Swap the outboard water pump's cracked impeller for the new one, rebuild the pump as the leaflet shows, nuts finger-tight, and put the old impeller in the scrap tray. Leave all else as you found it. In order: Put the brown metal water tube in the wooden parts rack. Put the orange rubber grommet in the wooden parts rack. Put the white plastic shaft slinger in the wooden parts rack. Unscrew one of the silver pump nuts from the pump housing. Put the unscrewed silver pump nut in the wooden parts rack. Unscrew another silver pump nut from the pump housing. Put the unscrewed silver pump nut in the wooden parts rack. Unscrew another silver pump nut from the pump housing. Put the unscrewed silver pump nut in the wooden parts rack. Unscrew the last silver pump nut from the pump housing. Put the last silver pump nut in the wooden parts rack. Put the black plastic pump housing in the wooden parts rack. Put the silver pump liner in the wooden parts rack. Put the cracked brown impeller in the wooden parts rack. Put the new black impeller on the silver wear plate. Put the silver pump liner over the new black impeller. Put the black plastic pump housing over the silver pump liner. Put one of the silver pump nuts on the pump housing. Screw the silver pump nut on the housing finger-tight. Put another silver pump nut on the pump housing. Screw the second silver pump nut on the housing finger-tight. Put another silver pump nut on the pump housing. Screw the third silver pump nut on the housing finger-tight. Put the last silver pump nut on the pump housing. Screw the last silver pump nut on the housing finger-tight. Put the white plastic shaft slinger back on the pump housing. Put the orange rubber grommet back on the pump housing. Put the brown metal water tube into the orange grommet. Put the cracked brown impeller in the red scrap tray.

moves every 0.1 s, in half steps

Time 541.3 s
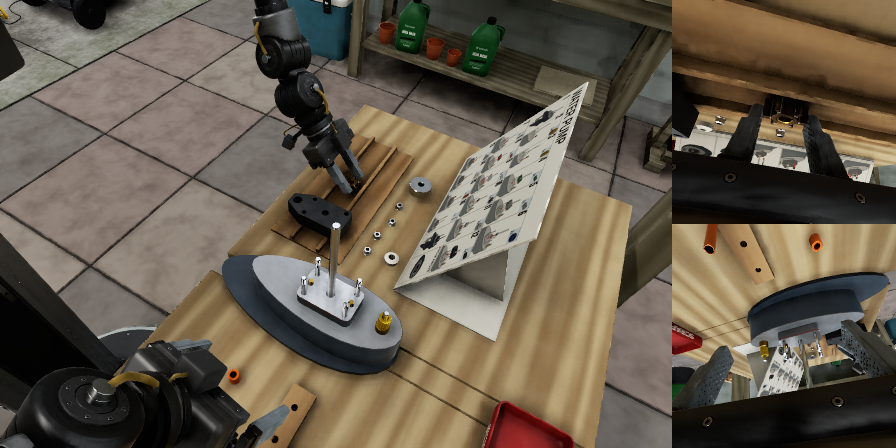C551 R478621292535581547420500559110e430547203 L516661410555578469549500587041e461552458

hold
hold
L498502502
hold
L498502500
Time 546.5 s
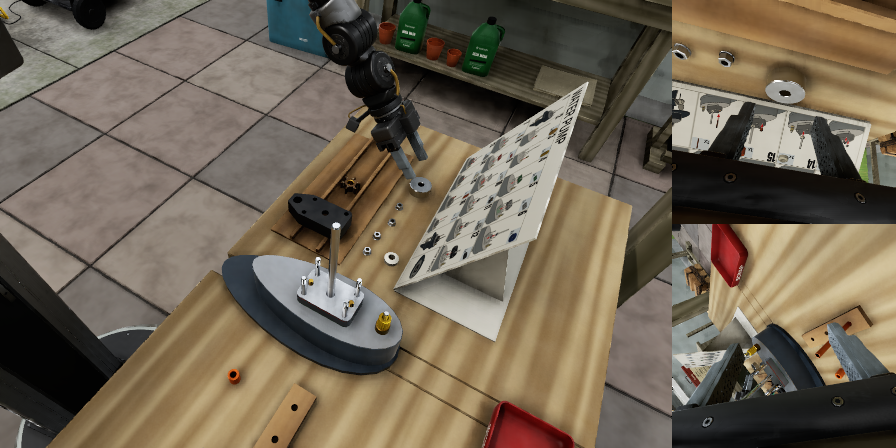C551 R483624254561569539439572467085e405546183 L549652416554578470549500587057e471550449

R503512464477478476500
R503512464477480476495
R502512464477480476500
R500512462475480476500
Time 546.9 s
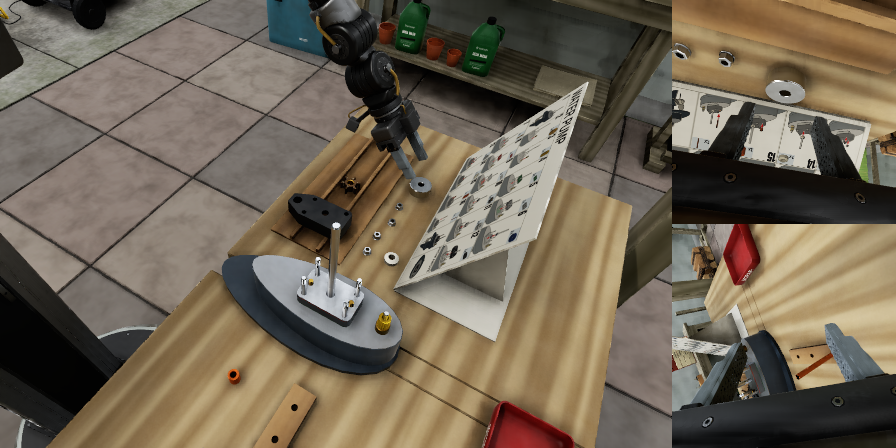C551 R483627247566565538458574447080e400548181 L549652416554578470549500587057e471550449

R502514462475480476500
R502514464475480478495
R502516464475482478500
R502514462473482478500
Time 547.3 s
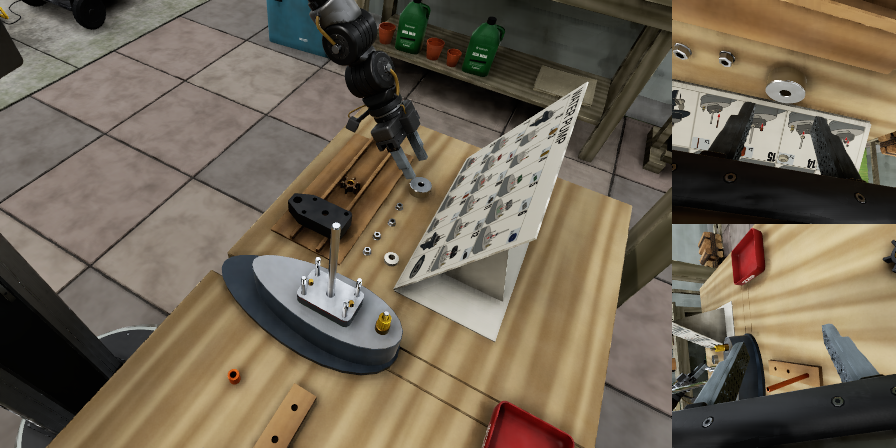C551 R483629239571561536478568430075e397549180 L549652416554578470549500587057e471550449

R502516462473482478500
R504514462473482478495e492506497
R502514462473482478500
R500512462473484478500
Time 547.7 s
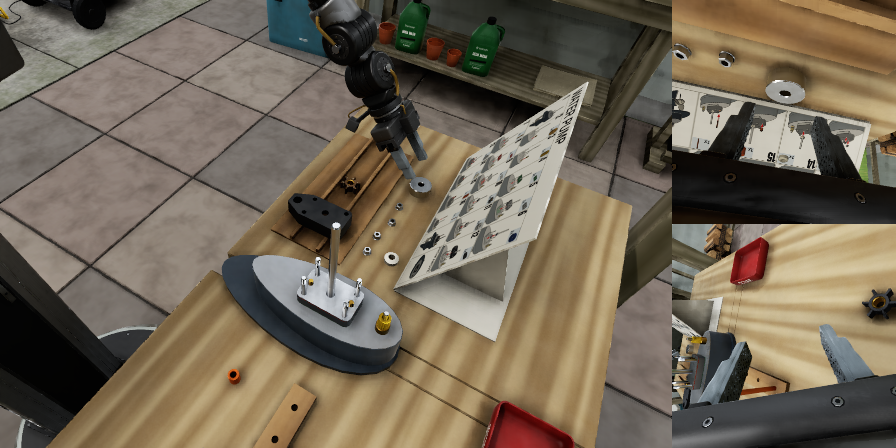C551 R484632232575556535498555416070e394551179 L549652416554578470549500587057e471550450

R498512461473484478500
R498512461473484478495
R500512464471484479500
R502514464471484479500
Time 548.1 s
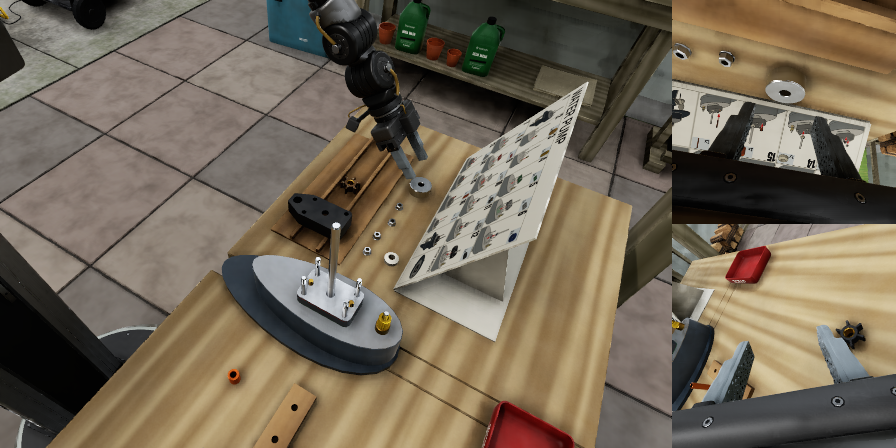C551 R483635224579551533515536408065e392553179 L549652416554578470549500587057e471550450

R503514466471486479500
R501518466471486479495
R503520468471486479500
R507524471473488480497
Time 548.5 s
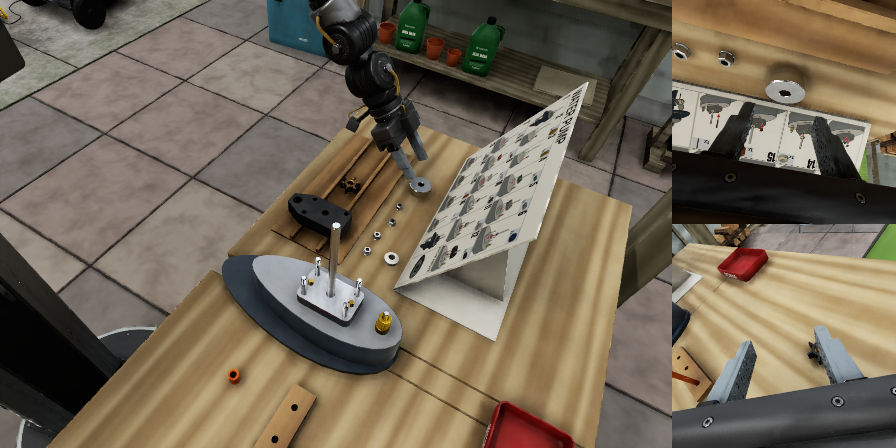C551 R484638217583546531528513405060e391556180 L549652416554578470549500587057e471550450

R512534477478490484500
R517542482485494490497
R522540487
R521536493
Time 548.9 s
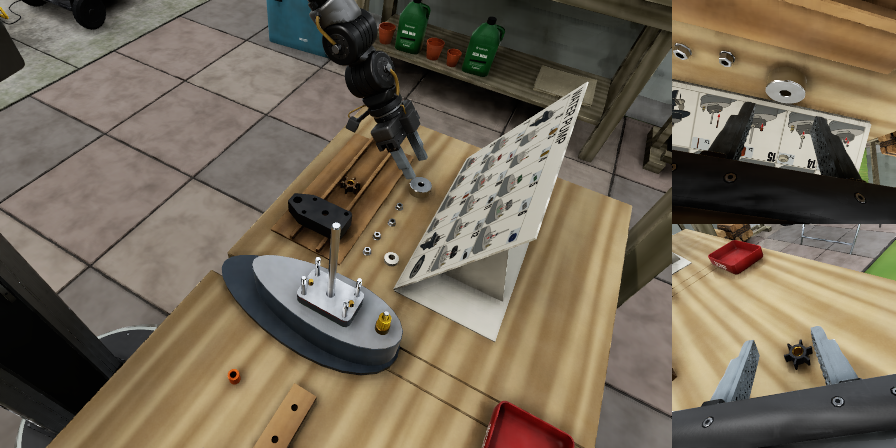C551 R487646213585543531534500406054e394564184 L549652416554578470549500587057e471550450

R515520496
hold
hold
hold
